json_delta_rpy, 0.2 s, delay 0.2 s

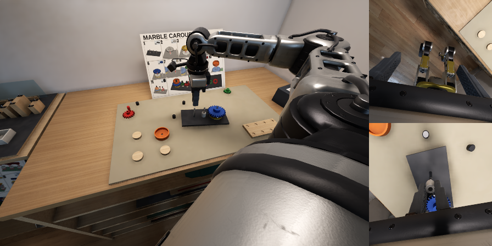R 373 -401 904, -1 0 -100, 75 -66 0, 16. L 317 129 1114, 0 0 -100, 0 -100 0, 110. Base. Head -46 46. Camera 96 -58 1229, 49 -50 -72, -72 -70 0

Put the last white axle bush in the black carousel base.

{"right": {"position": {"x": 0.0, "y": 0.4, "z": -7.0}, "rotation": {"roll": -0.3, "pitch": -0.3, "yaw": 0.0}, "grip": 0.00}}
